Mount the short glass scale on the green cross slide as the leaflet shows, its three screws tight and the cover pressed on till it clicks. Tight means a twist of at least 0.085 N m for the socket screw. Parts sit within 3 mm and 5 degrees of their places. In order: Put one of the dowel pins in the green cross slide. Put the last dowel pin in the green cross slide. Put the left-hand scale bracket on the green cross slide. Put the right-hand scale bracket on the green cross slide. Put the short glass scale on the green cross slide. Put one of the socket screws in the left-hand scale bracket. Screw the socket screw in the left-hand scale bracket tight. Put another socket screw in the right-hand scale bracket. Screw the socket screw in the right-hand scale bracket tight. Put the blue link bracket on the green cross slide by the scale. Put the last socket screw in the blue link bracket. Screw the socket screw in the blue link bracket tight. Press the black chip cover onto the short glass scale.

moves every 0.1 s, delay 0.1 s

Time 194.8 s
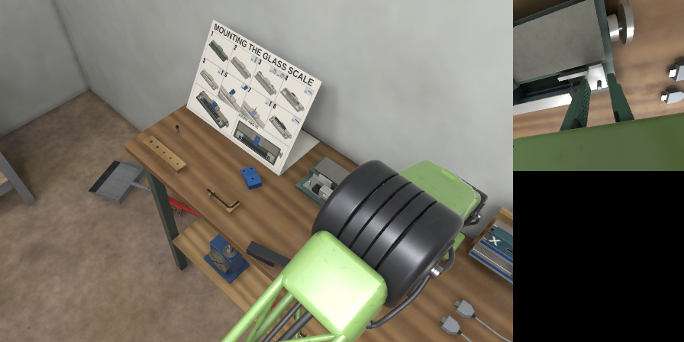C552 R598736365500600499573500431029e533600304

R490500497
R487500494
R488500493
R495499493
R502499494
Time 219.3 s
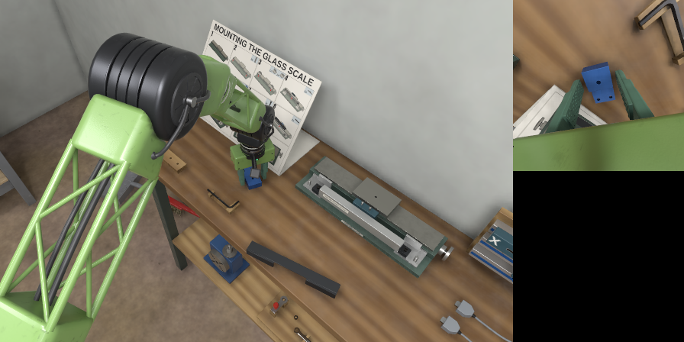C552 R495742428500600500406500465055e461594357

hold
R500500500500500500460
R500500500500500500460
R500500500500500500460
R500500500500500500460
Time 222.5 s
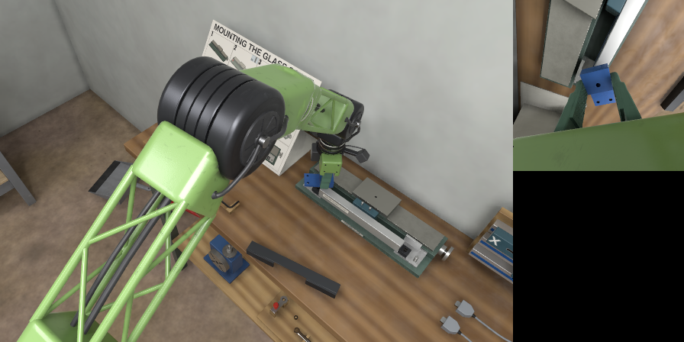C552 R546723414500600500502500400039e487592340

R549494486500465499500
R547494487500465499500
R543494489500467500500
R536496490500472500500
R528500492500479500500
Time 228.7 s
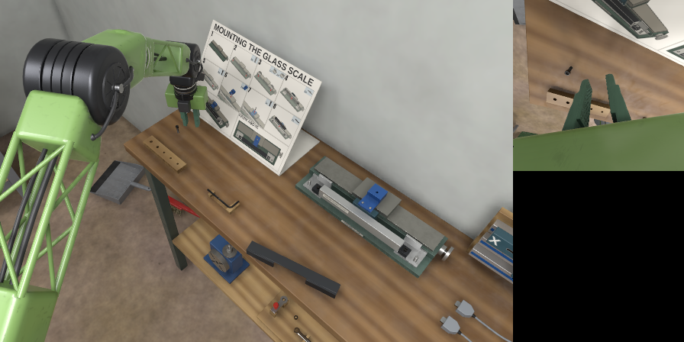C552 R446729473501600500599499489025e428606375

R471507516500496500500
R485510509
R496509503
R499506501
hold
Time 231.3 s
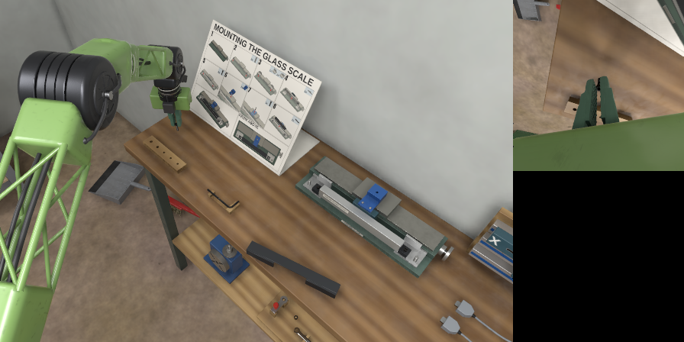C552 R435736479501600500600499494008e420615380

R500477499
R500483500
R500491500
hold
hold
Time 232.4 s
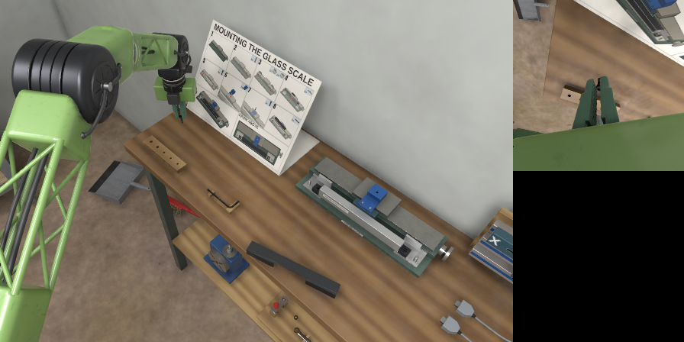C552 R445726474501600500600499492008e427605374

R548494473500504500500
R549496473500504500500
R549498475500503500500
R549497475500503500500
R549495475500503500500
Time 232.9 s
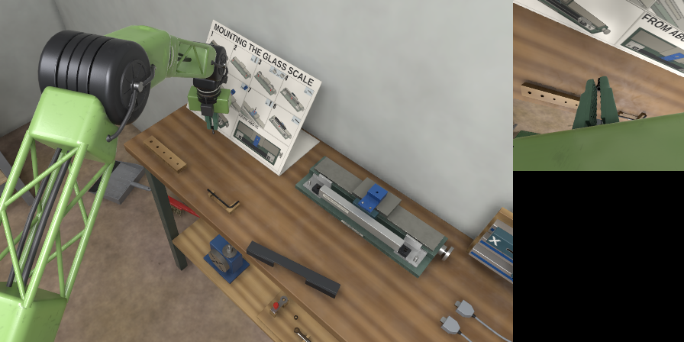C552 R468724461500600500599500486008e440598368

R549496475499503500500
R549496476499503500500
R549494475500503500500
R549493474500503500500
R549495474500503499500
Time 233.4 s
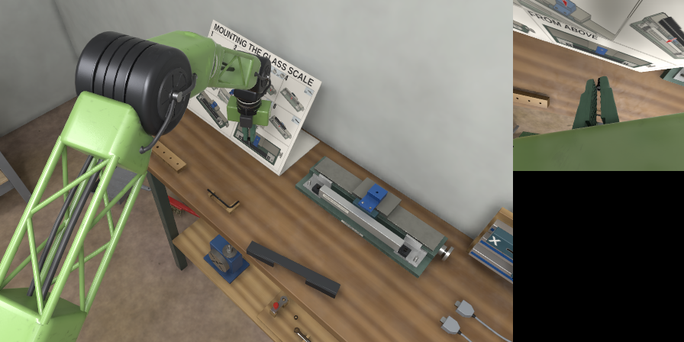C552 R495721448500600500598500480008e457594359

R550497475500503499500
R549496476500503500500
R549496475500503500500
R549496474500503500500
R549495474500503500500
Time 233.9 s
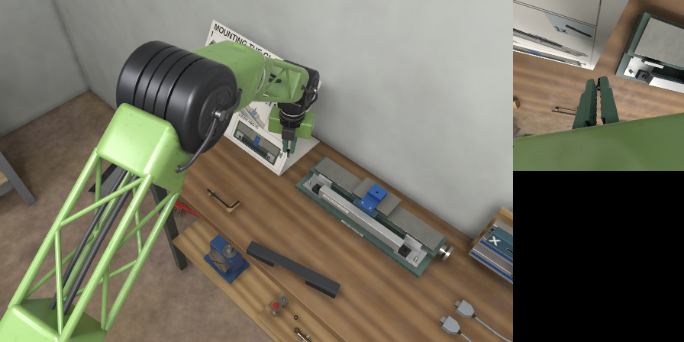C552 R523719434500600500597500475008e473593350

R549494475500503500500
R549493475500503499500
R550494474499504499500
R550494473500504500500
R549495474500503500500
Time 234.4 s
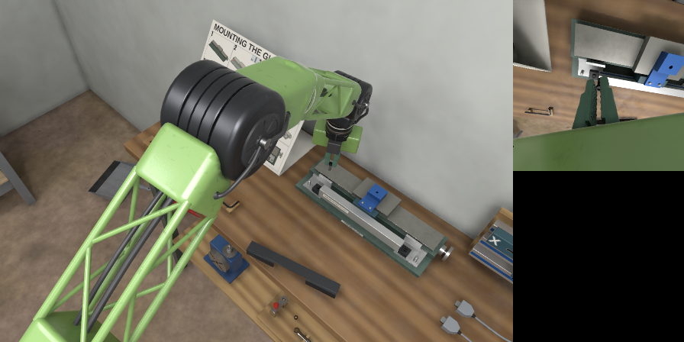C552 R550716420501600500595499469008e489594341

R547495475500503500500
R543498478500503500500
R537502481500502499500
R523505488
R510508495
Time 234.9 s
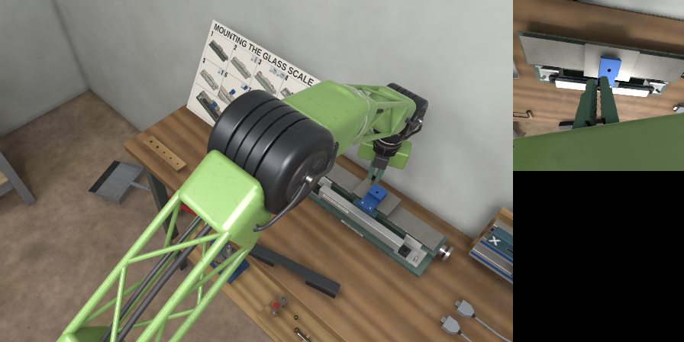C552 R576714407500600500593500464008e504600332

R503507500
R501504500
R501501500
hold
hold
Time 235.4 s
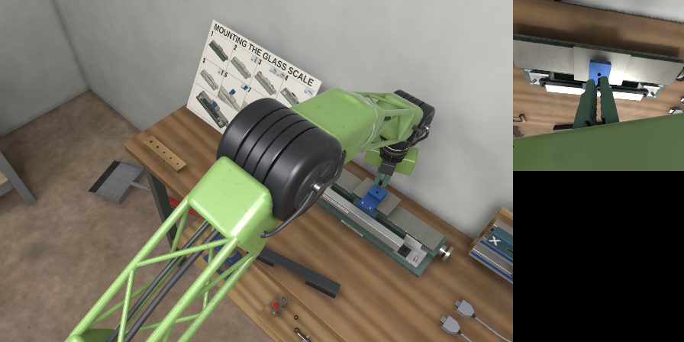C552 R578717406501600500593499464008e505602332

hold
R501504501
R501508502
R501509502
R500507502
R500506501
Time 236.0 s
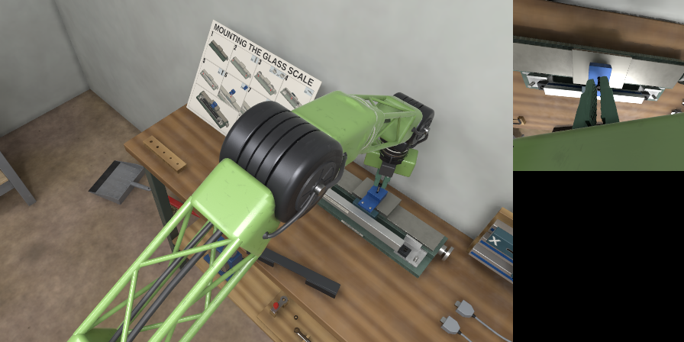C552 R578720407501600500593499464008e506604333

R500506500
hold
R500505500500501501500
hold
R500505500500500500500
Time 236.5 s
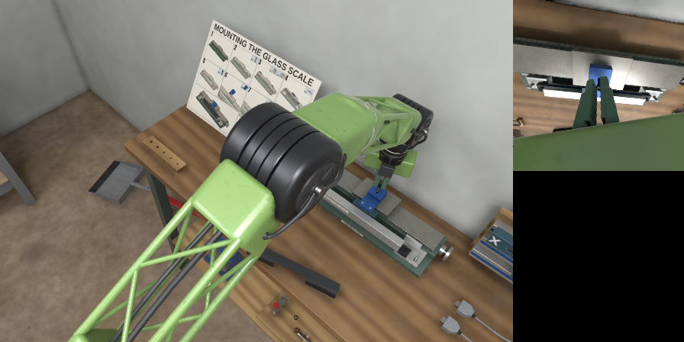C552 R578720407500600500593500463008e506605333

hold
R500503500
R500501500
R499501500
hold
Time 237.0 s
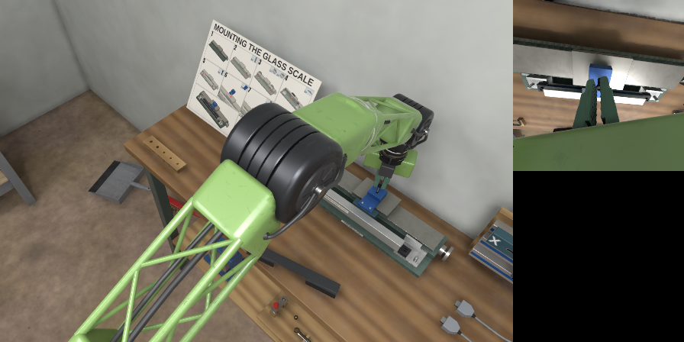C552 R578720407500600500593500463008e506605333

hold
R499502500
R499503500
R500505500
hold
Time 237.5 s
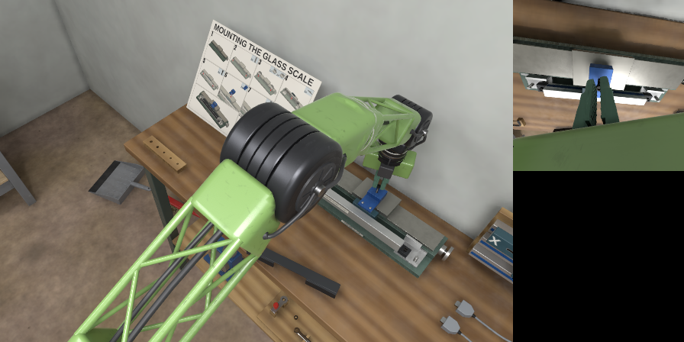C552 R578721407500600500593500463008e506605333

hold
hold
R500502501
R501504500
R501506500
R501505500
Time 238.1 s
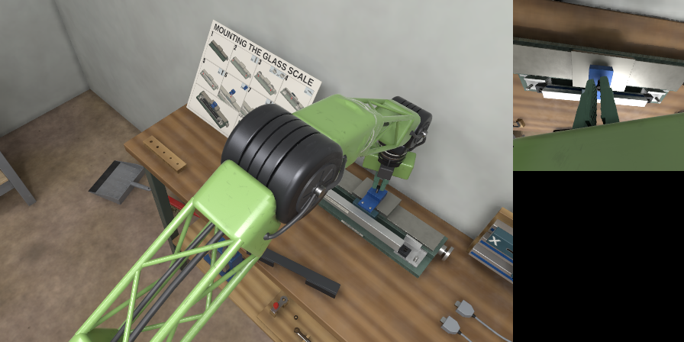C552 R578722407500600500593500463008e506606333

R501506500
R500507500
R500507500500501500500
R500506500500504500500
R500504501500514500500
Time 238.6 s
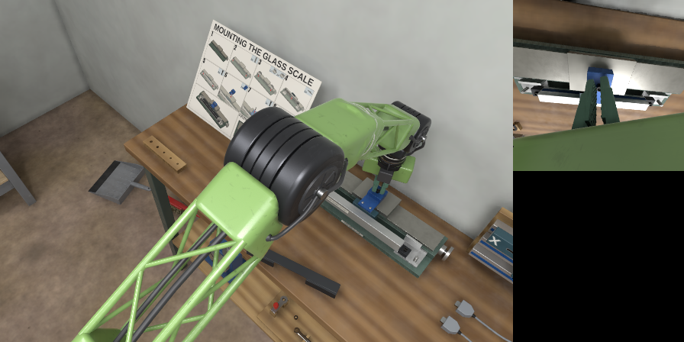C552 R578725407500600500593500463009e507607334

R501504500500523500500
R501504500500526500500
R500503501500523500500
R499500501500514500500
R499497501
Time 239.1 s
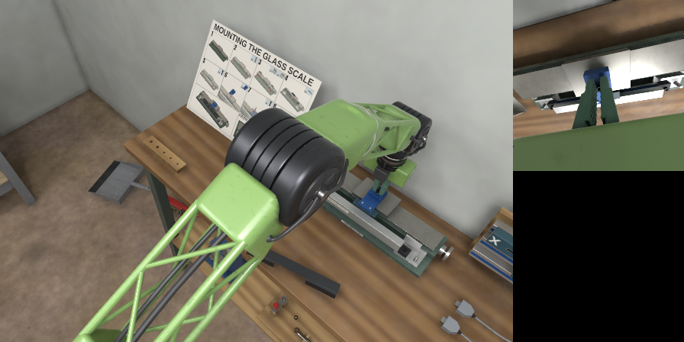C552 R579725406501600500571499430008e507607333

R499496501
hold
hold
R499496501501500500514
R499496501501500500510
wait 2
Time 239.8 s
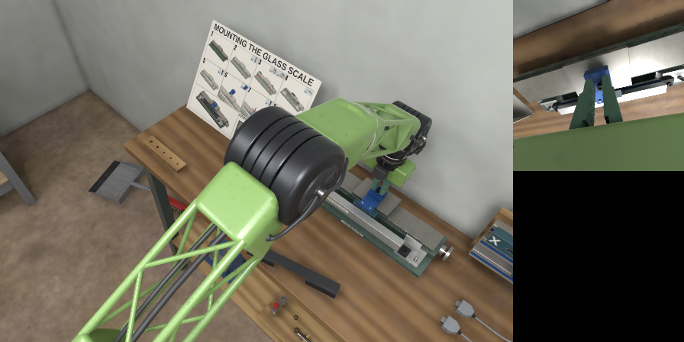C552 R578724406501600500570500429018e507606333

R498498501500500501511
R495493503
R488493505500499500500
R479497508499497500500
R478502508
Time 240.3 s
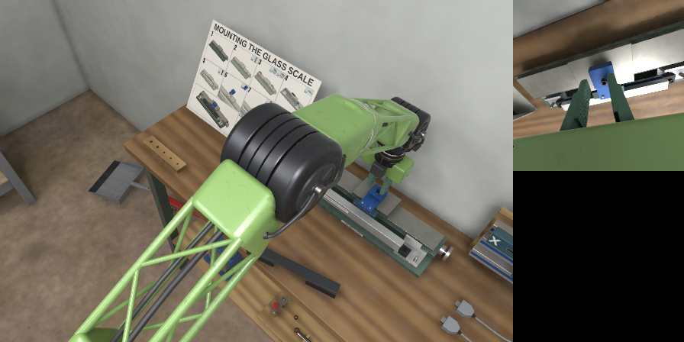C552 R576722407500600500571500429029e505604334

R487508504500499500500
R498508498
R505505494
R509501496
R510500502
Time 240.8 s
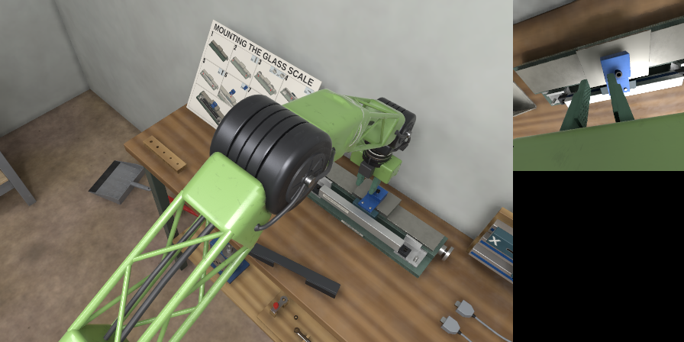C552 R571725408500600500572500431029e503603335

R512500506
R512500507
R508500507
R501500507
R494500502
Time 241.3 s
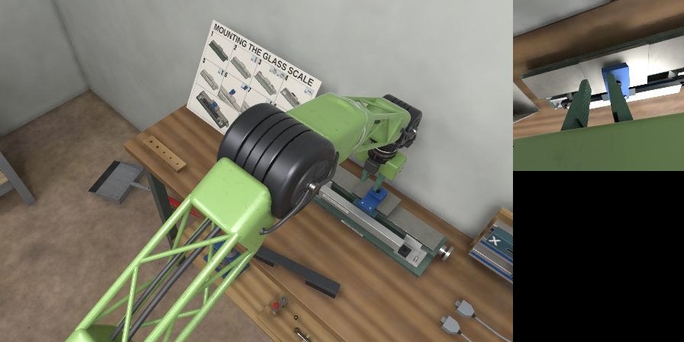C552 R574725412499600500572500431028e504608337

R487501493
R490500487
R499500488
R507500494
R509500501
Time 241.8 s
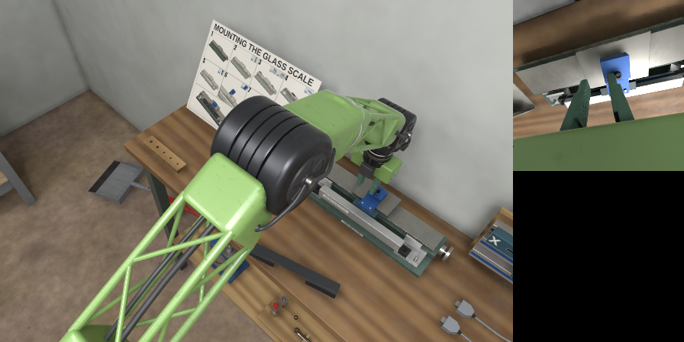C552 R571725409500600500572500431028e503604335

R511500505
R513500507
R508500507
R501500508
R493500502
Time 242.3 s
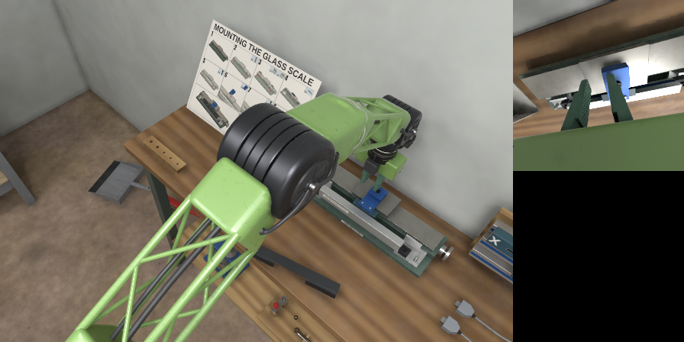C552 R574725412499600500572500431028e504608336

R487500493
R490498487
R500498488
R508500494
R509501501
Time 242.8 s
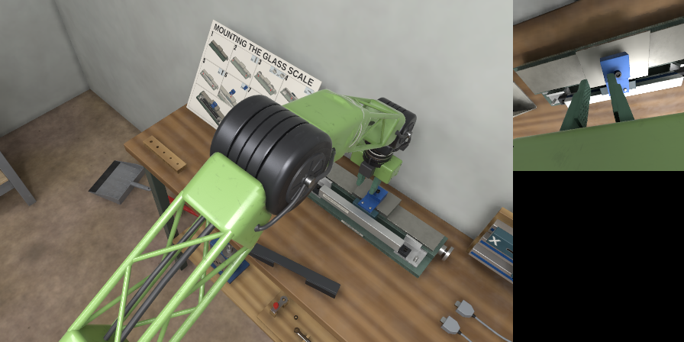C552 R571725409500600500572500431028e503603335

R511501506
R512501507
R509501507
R501501507
R494501503
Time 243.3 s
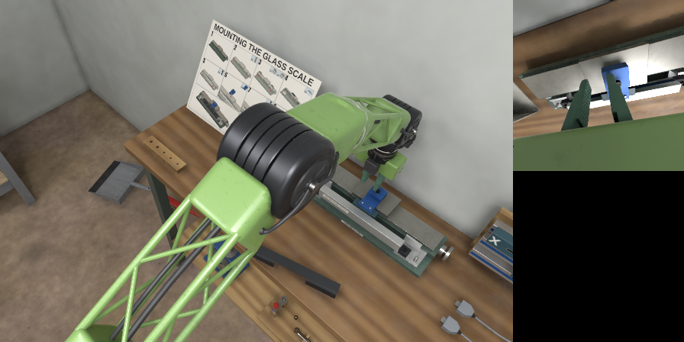C552 R574725412499600500572500431028e504608336

R487501494
R489499488
R499499489
R508501495
R509502502
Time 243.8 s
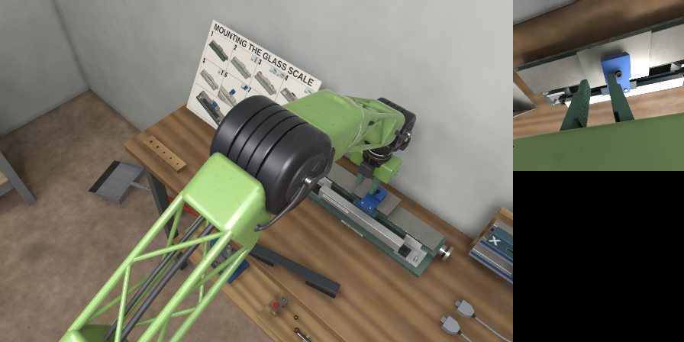C552 R571725409500600500572500431029e503604335

R511501506
R512501507
R507500507
R500500507
R493500502
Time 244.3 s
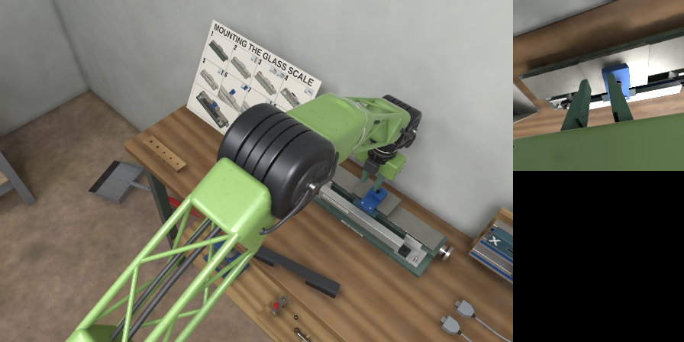C552 R574725412500600500572500431029e504608337

R487500493
R489500487
R500500488
R508500494
R509500502
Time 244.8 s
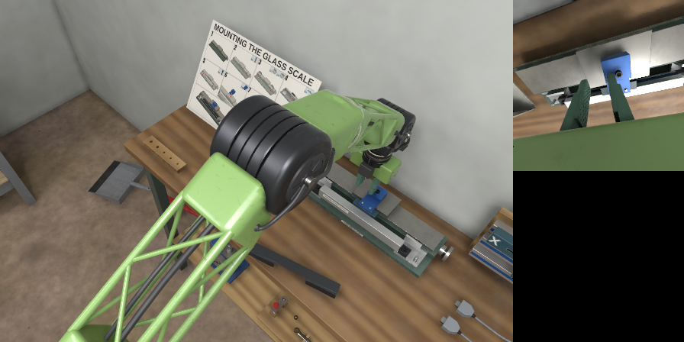C552 R571725408500600500572500431029e503603335

R511500506
R512500507
R508500507
R501500508
R497500506
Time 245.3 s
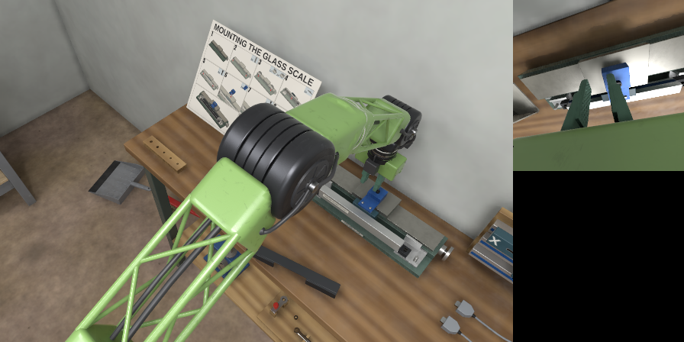C552 R574725412500600500572500431029e504609337

R497500504
hold
hold
hold
hold
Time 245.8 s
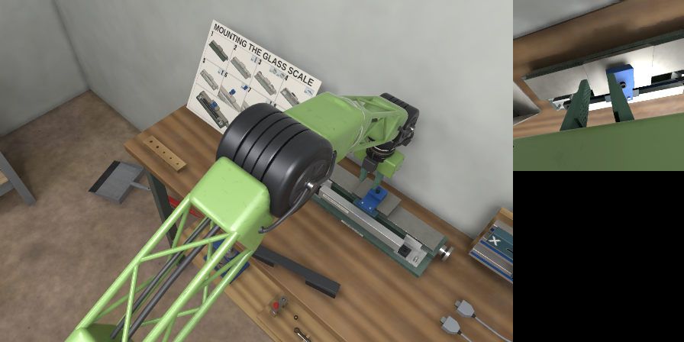C552 R573725413500600500572500431029e504609337

R493499493
R487499487
R494499486
R506500490
R510501496
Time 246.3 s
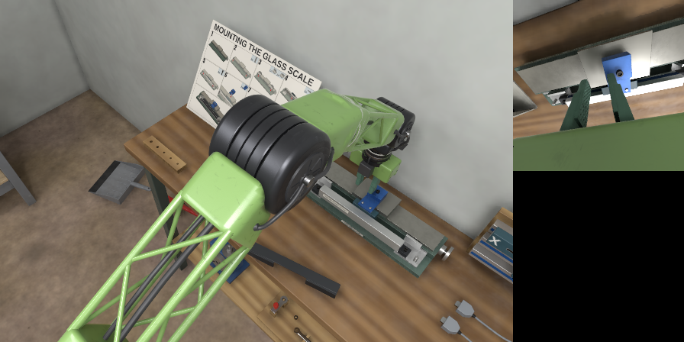C552 R571725409500600500572500431029e502603336

R510500503
R513500507
R512500508
R504499508
R496499507
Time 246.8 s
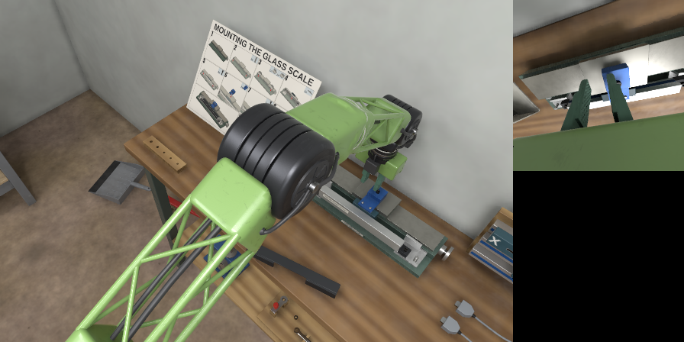C552 R574725412499600500572501431028e504608336

R489500499
R487500490
R496499486
R506500489
R510501497
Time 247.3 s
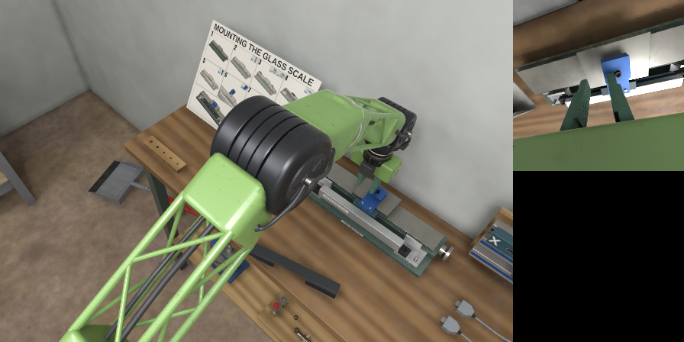C552 R571725409500600500572500431028e503604335

R511501503
R512501506
R510501506
R504501507
R497501507
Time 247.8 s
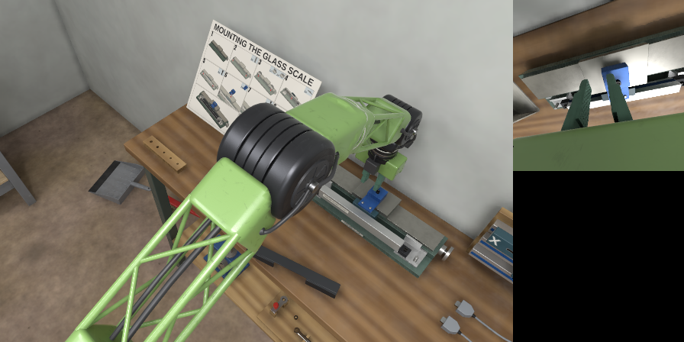C552 R574725412499600500572501431028e504608336

R490502499
R486500490
R494500486
R506500489
R510500497
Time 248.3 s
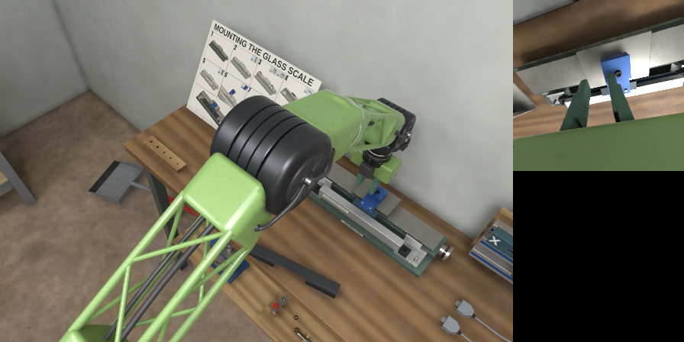C552 R571725409500600500572500431028e503604335

R511500503
R513500506
R512500507
R505500508
R497500507
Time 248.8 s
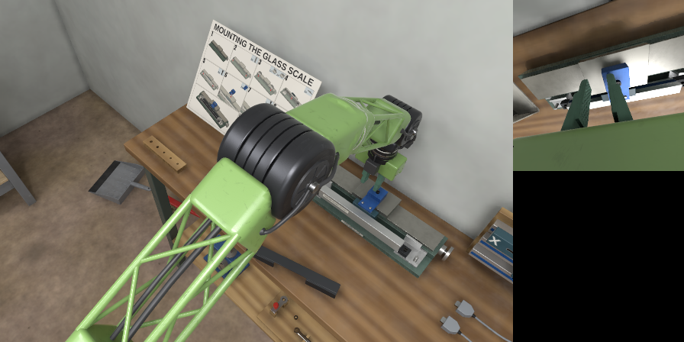C552 R574725412499600500572501431028e505608336

R490500499
R489499490
R496499487
R505500490
R509501497
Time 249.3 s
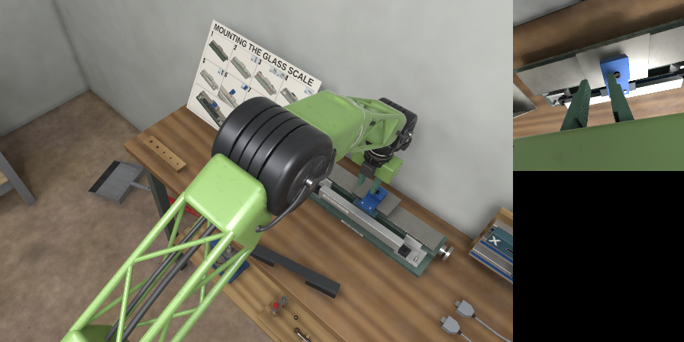C552 R571725409500600500572500431028e503604335

R510501502
R511501505
R511500506
R505500508
R497500508
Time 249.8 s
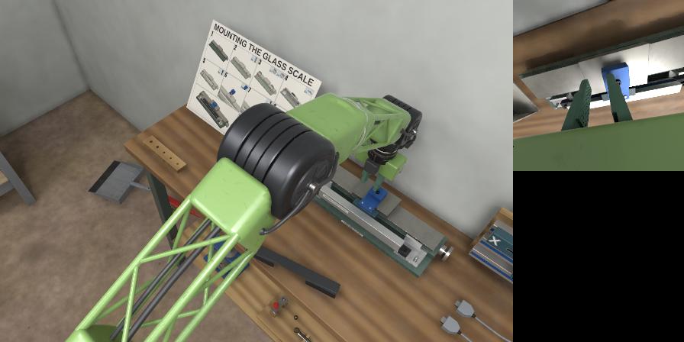C552 R574725412499600500572501431028e504608336

R490500499
R487499491
R495500487
R506501490
R510501497
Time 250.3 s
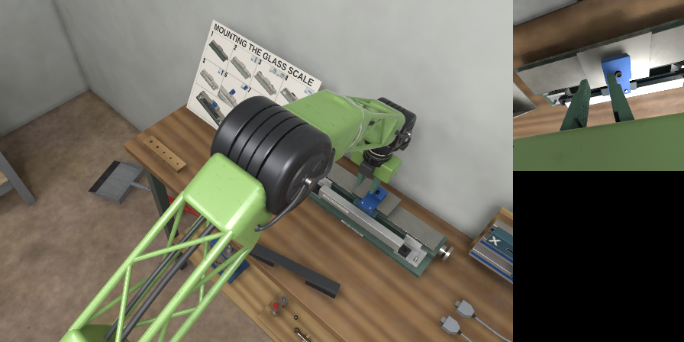C552 R571725409500600500572500431028e503604336

R510500503
R512500506
R510500507
R504500508
R498500509
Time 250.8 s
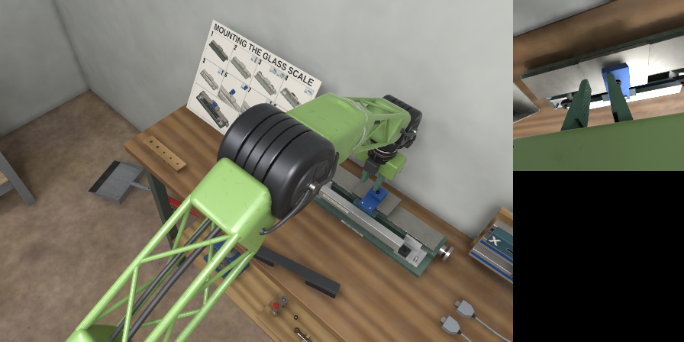C552 R574725412499600500572501431028e504608336

R496500506
hold
R500499501
hold
R498500499
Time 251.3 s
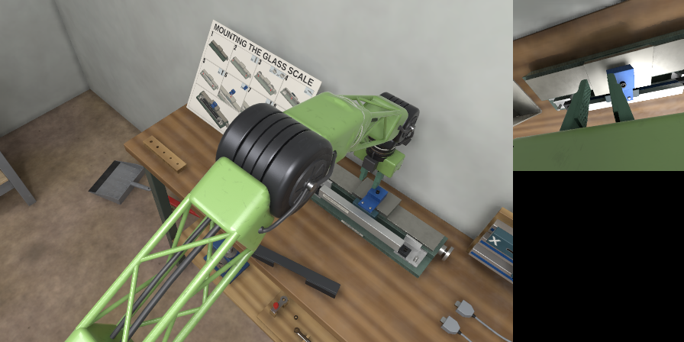C552 R573725414500600500572500431029e504609338

R492501493
R488500487
R495499485
R507499487
R511500495
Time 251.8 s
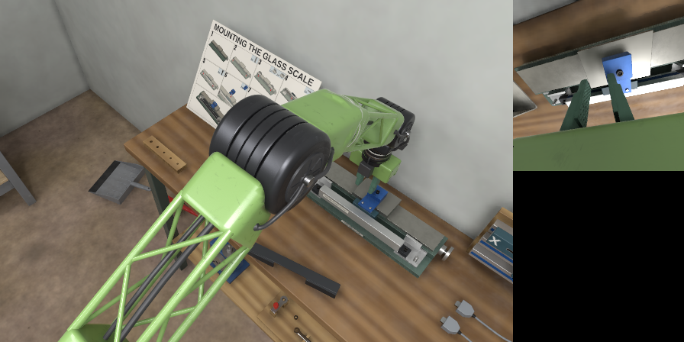C552 R571725408500600500572500431027e503603335

R511500503
R514501507
R514501507
R507498506
R501496505500497498492
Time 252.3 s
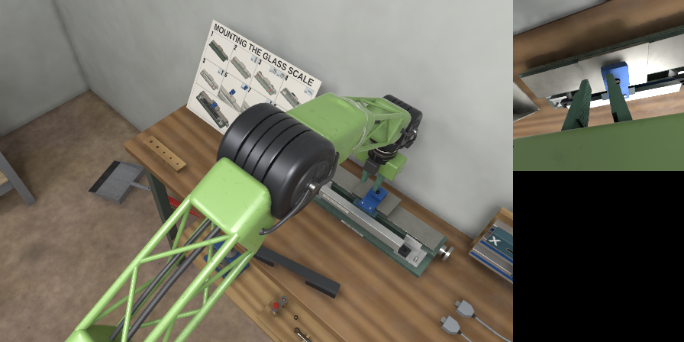C552 R574725411499600500572501431027e504608336

R503495497500488499500
R507496489500478499500
R510501485500473499500
R508503487500474500500
R505505492500484500500
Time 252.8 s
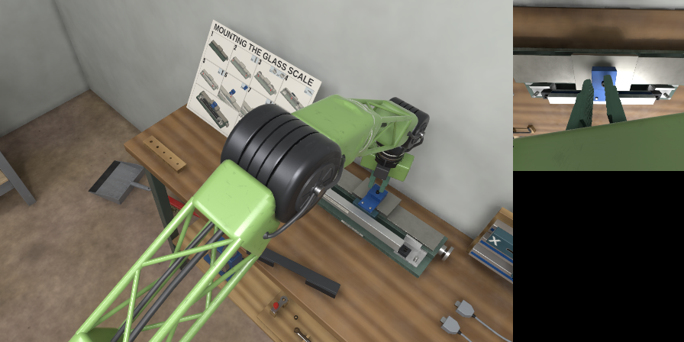C552 R577724407500600500591500458019e506606334

R502506496500495500481
hold
R500501500500500500500
R500500500
hold
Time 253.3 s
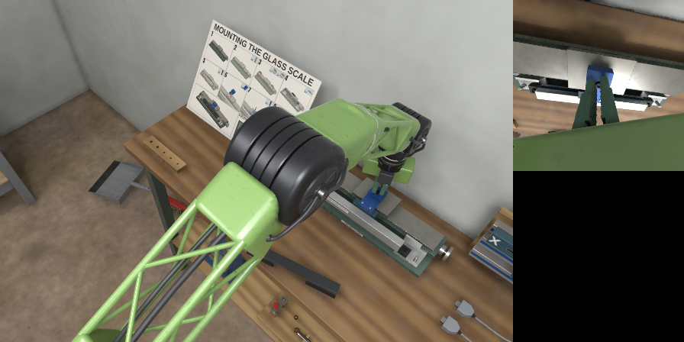C552 R578725406500600500594500466008e507606333

hold
R501500500500515500500
R501500499500530500500
R501501499500535500500
R501501499500535500500
R502501499500535500500
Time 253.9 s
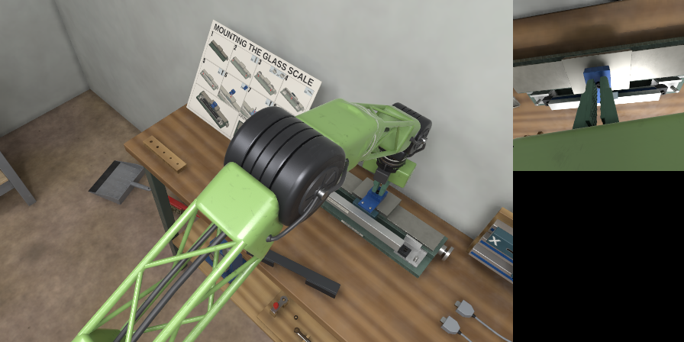C552 R578725406500600500572500431008e507606333

R502501499500536500500
R501501499500536500500
R501501499500533500515
R500501499500521500508
R500500500
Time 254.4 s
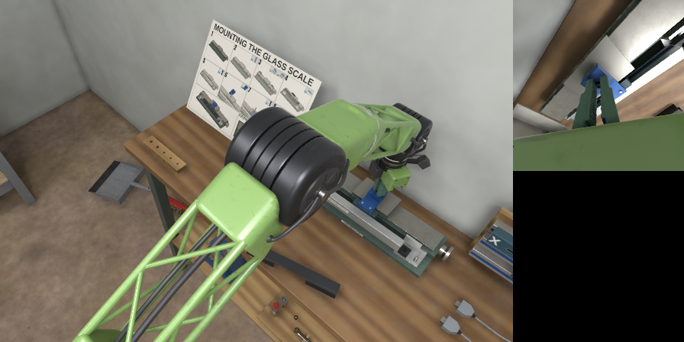C552 R579726405500600500517500401016e507607333

hold
R500500500500497500500
R500500500500483500500
R500500501500467500500
R500500501500460500500
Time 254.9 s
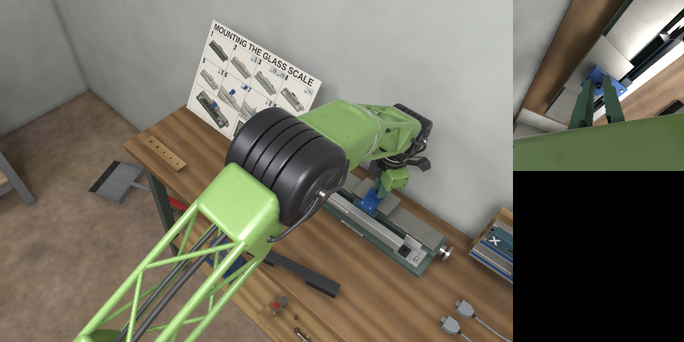C552 R579726405500600500525500403016e507606333

R499500501500459500500
R499499501500459500500
R499500501500459500500
R499501501500463500483
R499500500500478500500
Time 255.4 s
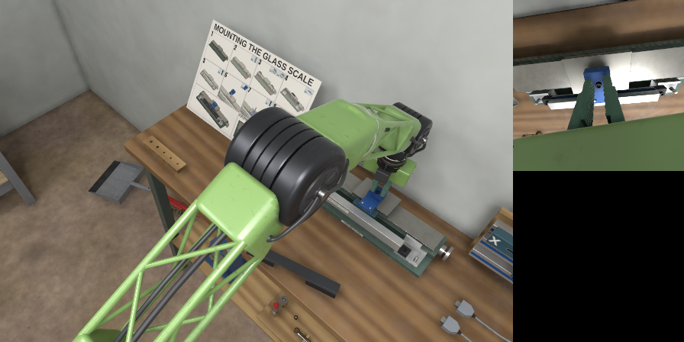C552 R578725406500600500586500449016e507607333

hold
hold
hold
hold
hold
R500499500500502500500
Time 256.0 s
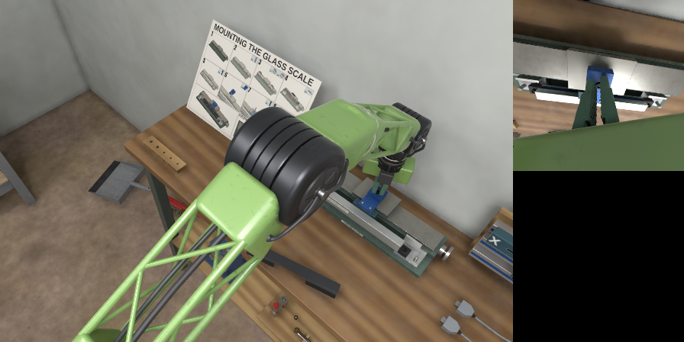C552 R578726406500600500594500466008e507607333

R500499499500510500500
R500499499500520500500
R501499499500525500500
R501499500500524500500
R501499500500514500500
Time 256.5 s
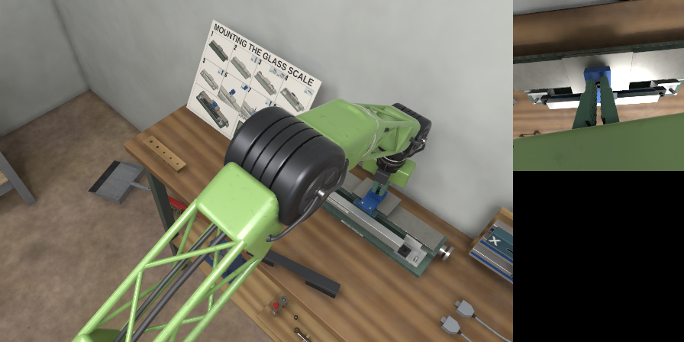C552 R578726406500600500580500440008e507606333

R500499500500505500500
hold
hold
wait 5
R500498500500509500500
R501499500500519500500
